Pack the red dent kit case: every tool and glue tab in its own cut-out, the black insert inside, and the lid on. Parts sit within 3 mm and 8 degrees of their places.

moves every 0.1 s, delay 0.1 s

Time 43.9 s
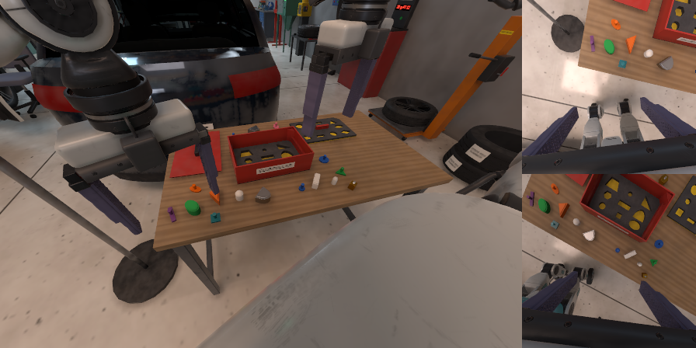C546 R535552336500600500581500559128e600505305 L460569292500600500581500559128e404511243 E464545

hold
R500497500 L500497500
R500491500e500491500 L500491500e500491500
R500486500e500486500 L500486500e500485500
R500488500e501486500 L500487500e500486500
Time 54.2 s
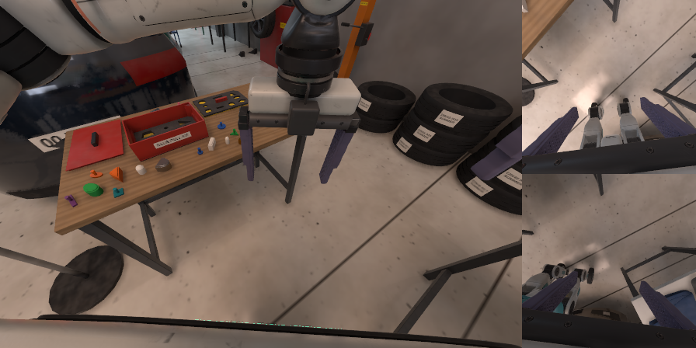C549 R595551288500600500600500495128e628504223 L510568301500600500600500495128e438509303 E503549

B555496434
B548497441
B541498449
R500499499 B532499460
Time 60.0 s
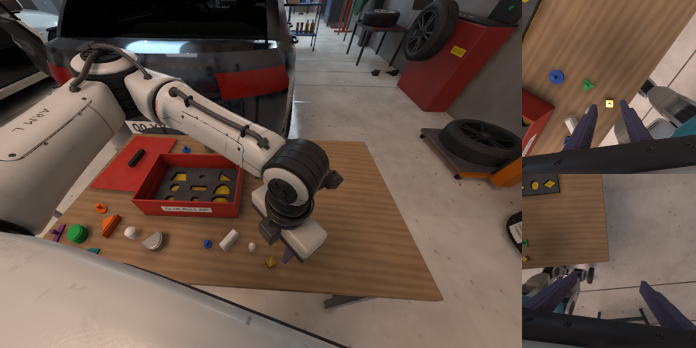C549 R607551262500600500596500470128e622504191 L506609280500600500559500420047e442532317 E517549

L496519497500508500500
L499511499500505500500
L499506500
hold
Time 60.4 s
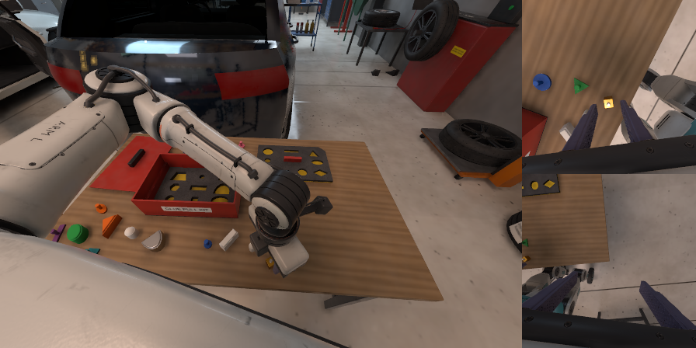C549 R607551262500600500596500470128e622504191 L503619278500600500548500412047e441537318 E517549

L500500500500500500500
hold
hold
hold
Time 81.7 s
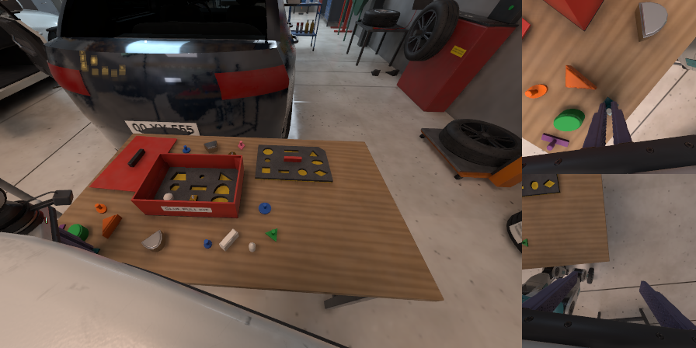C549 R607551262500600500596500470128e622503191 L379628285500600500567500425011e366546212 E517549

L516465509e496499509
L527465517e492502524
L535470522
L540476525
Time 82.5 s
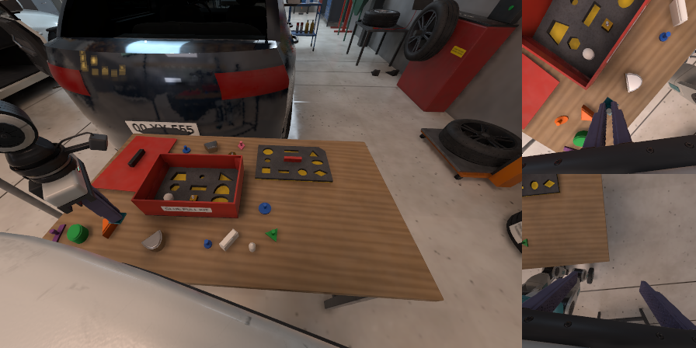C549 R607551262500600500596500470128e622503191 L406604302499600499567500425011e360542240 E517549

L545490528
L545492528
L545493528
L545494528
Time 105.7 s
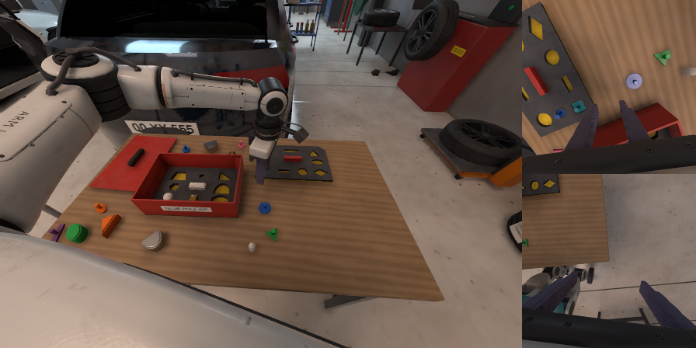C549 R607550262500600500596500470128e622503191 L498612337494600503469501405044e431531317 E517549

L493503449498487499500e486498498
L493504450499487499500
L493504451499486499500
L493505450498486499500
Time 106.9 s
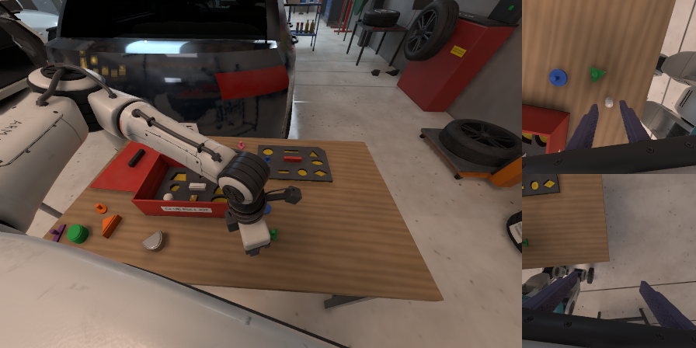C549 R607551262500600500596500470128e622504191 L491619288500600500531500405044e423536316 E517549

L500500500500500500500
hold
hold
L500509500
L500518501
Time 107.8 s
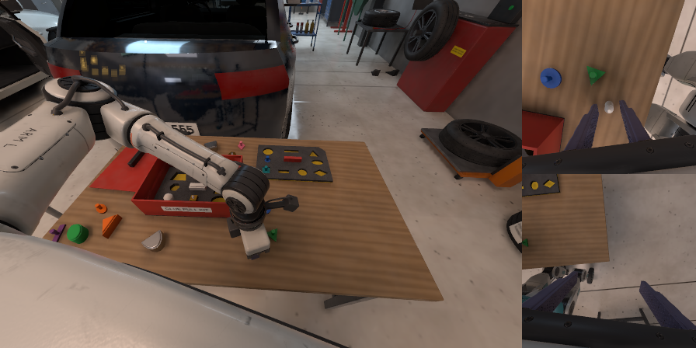C549 R607551262500600500596500470128e622503191 L490627288499600500531500405044e424540316 E517549

hold
L500500500500500499460
L500500500500500499460
L500500500500500500460
hold
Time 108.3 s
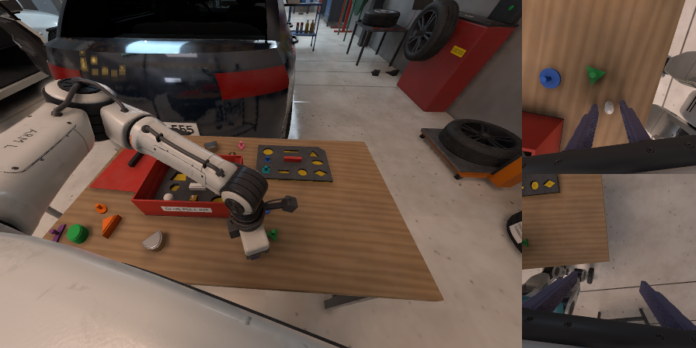C549 R607551262500600500596500470128e622503191 L491628288500600500531500405044e423541316 E517549

L500500500500500500473
hold
hold
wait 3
L500486501500498500500
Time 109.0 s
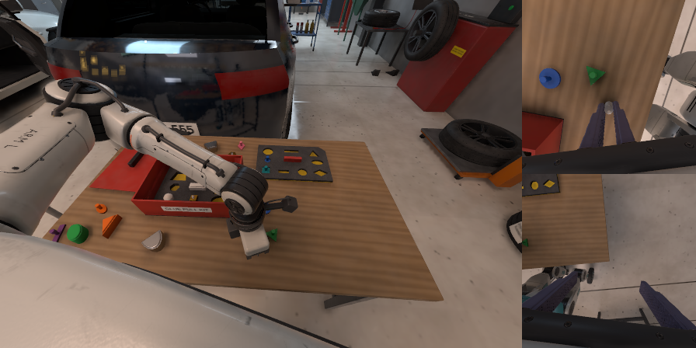C549 R607551262500600500596500470128e622503191 L491628288500600500531500405017e423541316 E517549

L498472503500497500500
L493463509500496500500
L487460516500495501500
L481464525500494501500
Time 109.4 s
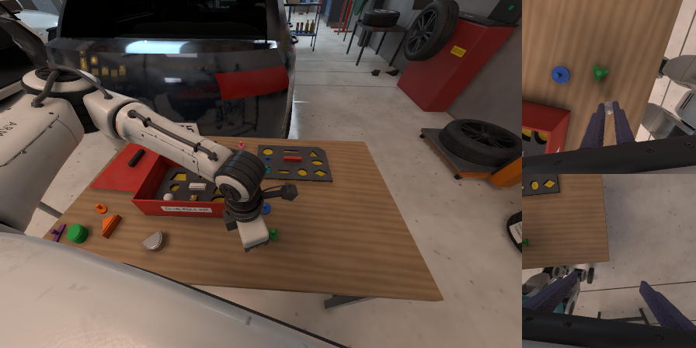C549 R607551262500600500596500470128e622503191 L488615291501600500536500407017e417532315 E517549

L476472531500493501500
L473480535500494500500e464489484
L471486537500494500500
L470492539500494501500
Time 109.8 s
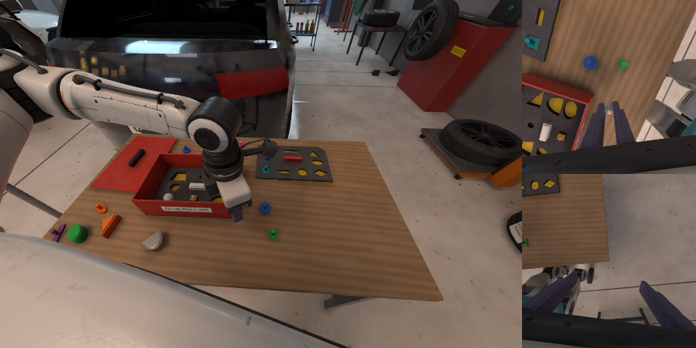C549 R607551262500600500596500470128e622503191 L479604303501600500543500410017e405528310 E517549

L470496540500495501500
L470501540501495500500
L470505539501495500500
L469508539501495501500
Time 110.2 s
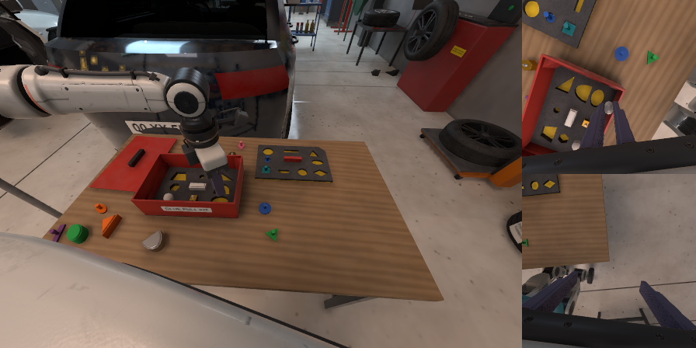C549 R607551262500600500596500470128e622503191 L466602320501600499551499414017e393529303 E517549

L470510539501494501500e491502493
L471514538501494501500
L472517537501494500500
L474522534500494500500
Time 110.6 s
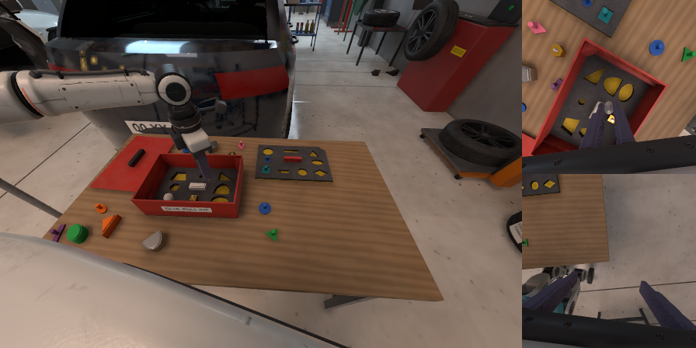C549 R607551262500600500596500470128e622503191 L453606337500600499558499418017e388531300 E517549

L477526530500493500500
L485524520501494501500
L493519510501495500500
L498512504501497500500
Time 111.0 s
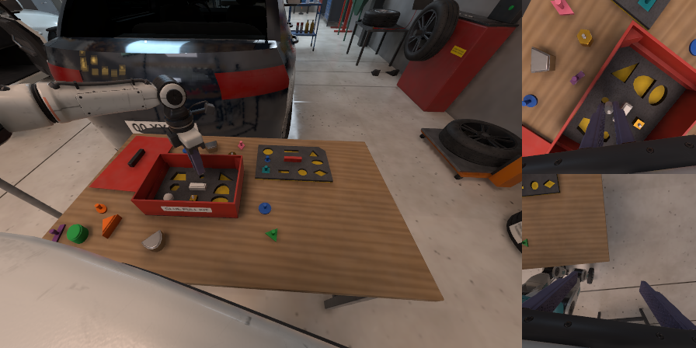C549 R607551262500600500596500470128e622503191 L443617350500600499565499424017e389535300 E517549

L499507502
hold
hold
hold
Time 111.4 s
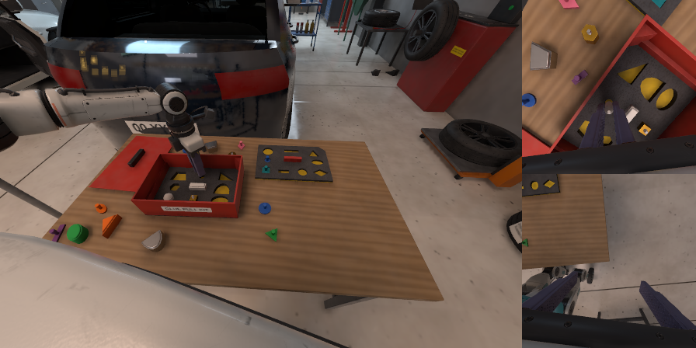C549 R607551262500600500596500470128e622503191 L442620351500600500567500426017e389537301 E517549

L500500500
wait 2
L500502500500499500500
L500504500
L501506500
L500506500
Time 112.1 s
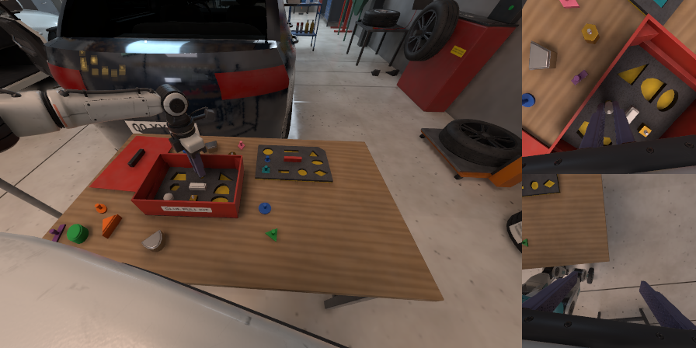C549 R607551262500600500596500470128e622503191 L442622351500600500568500427017e389537301 E517549

L500506500
L500505500
hold
hold
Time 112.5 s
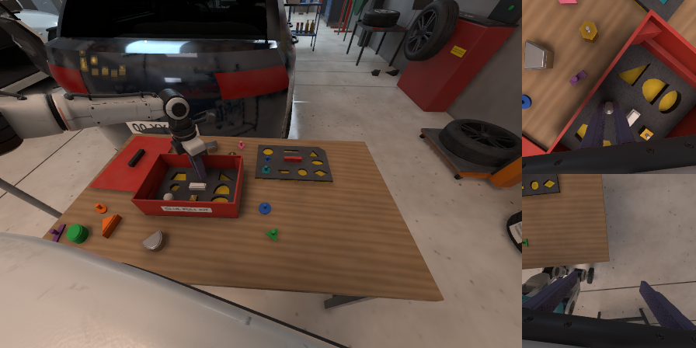C549 R607551262500600500596500470128e622503191 L443624351500600500568500427017e390538301 E517549

hold
L500504500
L500507500500500500515
L500506500500500500505
hold
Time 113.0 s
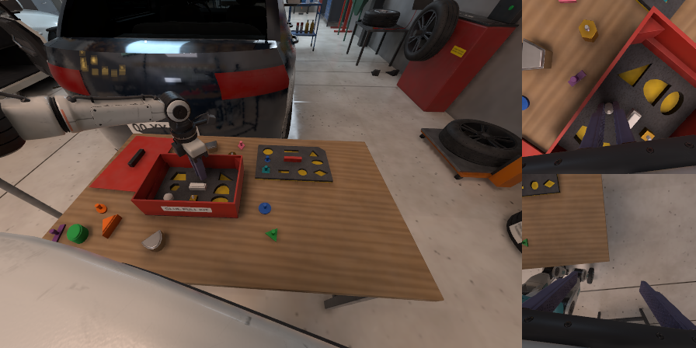C549 R607551262500600500596500470128e622503191 L443626351500600500568500427017e390538301 E517549

hold
hold
hold
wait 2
L499487500e498492499
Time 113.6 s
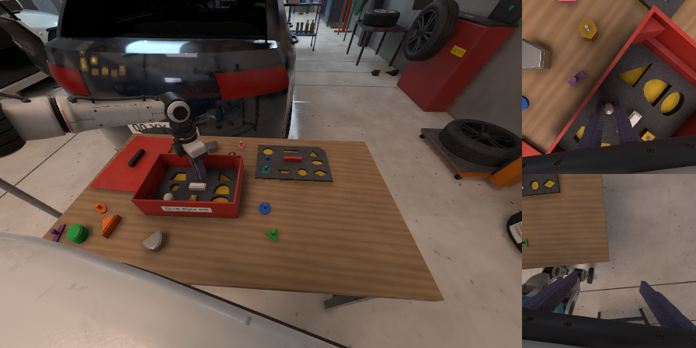C549 R607551262500600500596500470128e622503191 L443626351500600500568500427022e390539301 E517549

L499472498e496488497
L495465485498500502500e491487492
L490467470496500504540e488487489
L487472461496500505540
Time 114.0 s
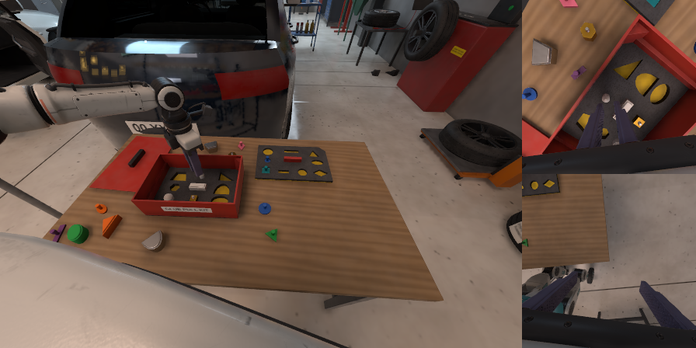C549 R607551262500600500596500470128e622503191 L441614347498600498568500427022e388535299 E517549

L485479455496499504540
L484484452496499503540
L483488450496500503521
L483492449496500503500
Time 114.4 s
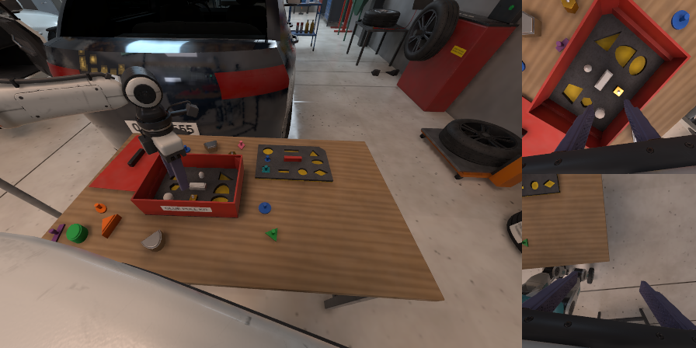C549 R607550262500600500596500470128e622503191 L434605327493600494569500427062e379532290 E517549

L484496449496500503500
L484502449496500504500
L483509450496499504500
L485519455496499504500
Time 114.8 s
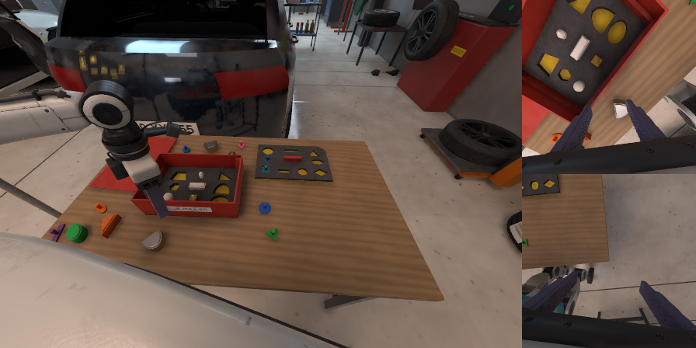C549 R607550262500600500596500470128e622503191 L427604305488599490569501427070e370534278 E517549

L487527463495500504500
L492527477496500503500
L497522489
L499514496499500501500
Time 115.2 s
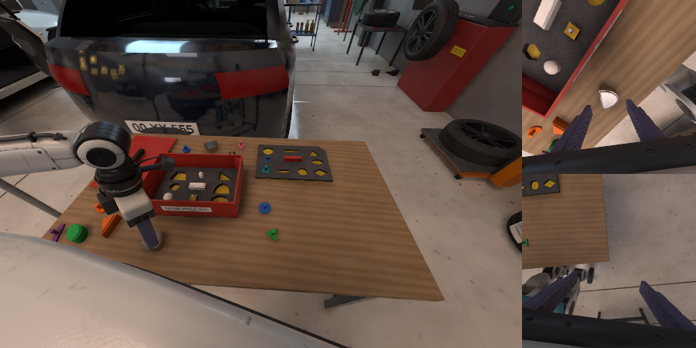C549 R607550262500600500596500470128e622503191 L422615292483597485569501428070e366537271 E517549

L500507498
L500503500499500500500
hold
hold
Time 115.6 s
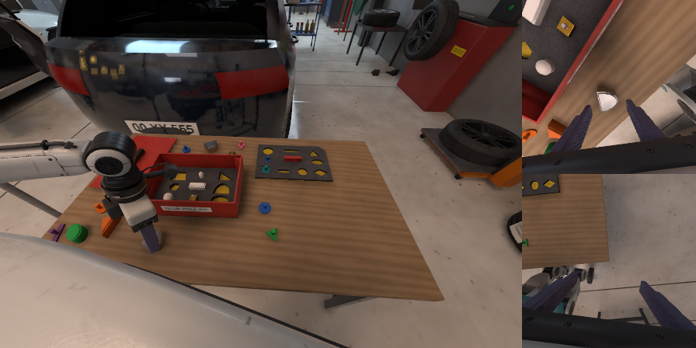C549 R607550262500600500596500470128e622503191 L422618291483597483569500428070e367537272 E517549

hold
hold
L500509500500499500500
L501518501500498500500
L501519501
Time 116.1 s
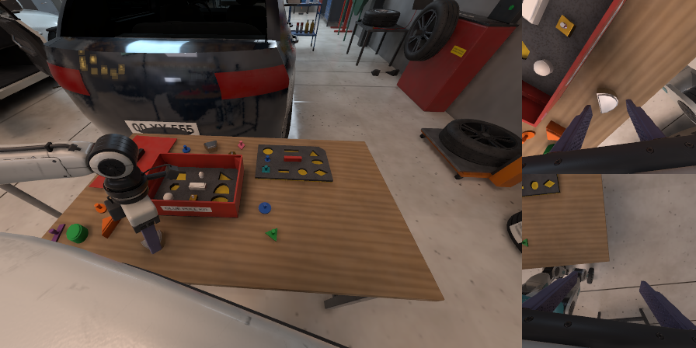C549 R607550262500600500596500470128e622503191 L422621291483597483570500429070e367538272 E517549

L500515501e501499504
L500509500e500499501
Le499499500
L500500500
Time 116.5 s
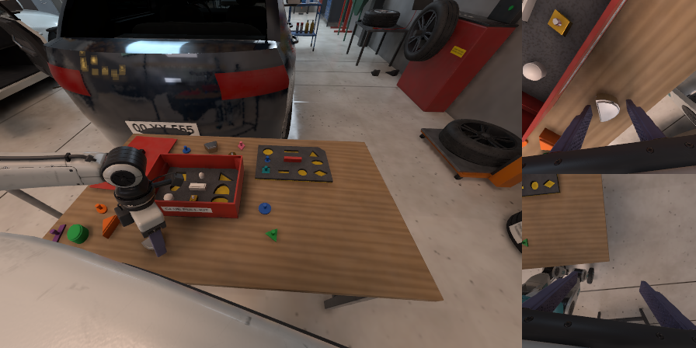C549 R607551262500600500596500470128e622503191 L422627291483597483570500429070e368539275 E517549

L500500500500500500460
L500500500500500500460
L500500500500500499460
hold
L500500500500500500500
L500500500500500501460
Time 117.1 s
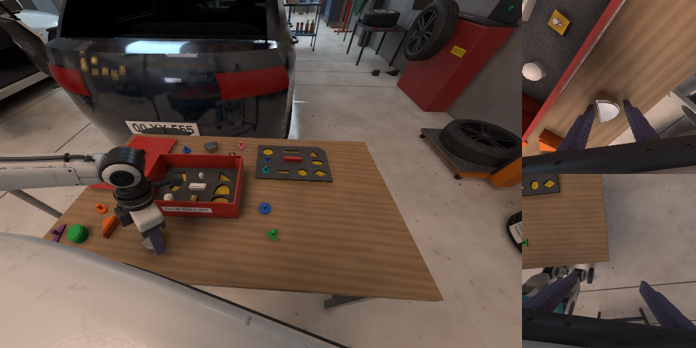C549 R607551262500600500596500470128e622504191 L422627291484597483570499429049e368539274 E517549

L500500500500500500490
L500500500500500500490
L500500500500500500490
hold
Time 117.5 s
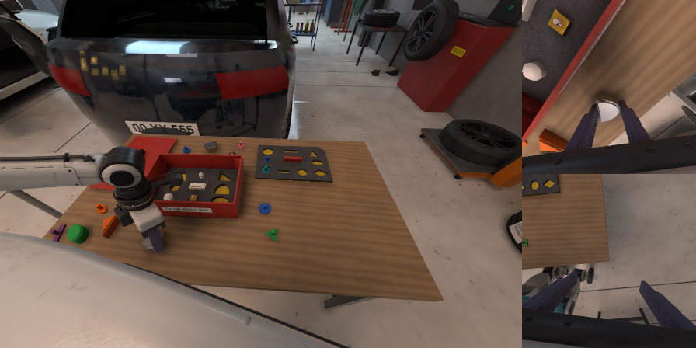C549 R607551262500600500596500470128e622504191 L422627291484597483570499429044e368539274 E517549

hold
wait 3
L500490500500495500500
L501479500500490500500
L503472502500486500500
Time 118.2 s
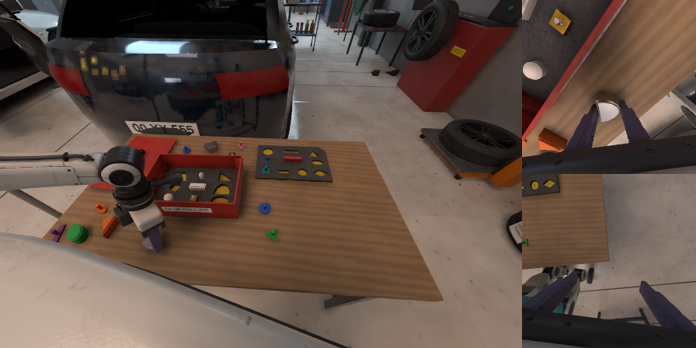C549 R607551262500600500596500470128e622503191 L423624291485597482574499433044e367538272 E517549

L505470504500483501500
L507472506500482501500
L508475507500482500500
L509477509500481500500
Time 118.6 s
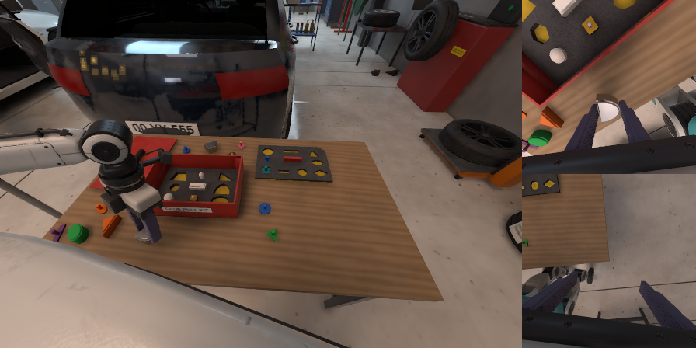C549 R607551262500600500596500470128e622503191 L424613293489597479587500451044e367537271 E517549

L511479511500481500500
L512482513500482500500
L513484514500482500500
L514486515500482500500
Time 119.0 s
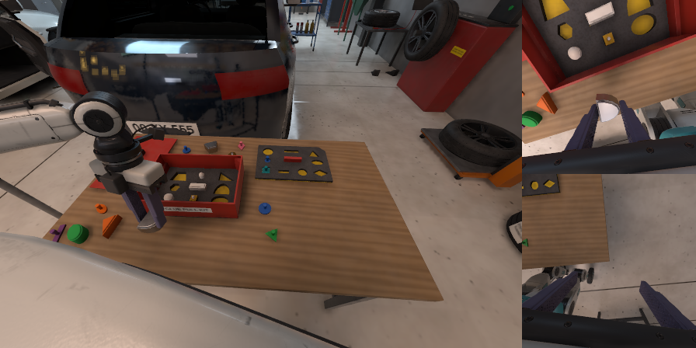C549 R607551262500600500596500470128e622503191 L429605297495597477597499478044e368536274 E517549

L514487516500481501500e508493512
L515489517500481500500e508492512
L516491518500482500500
L517494518500482500500
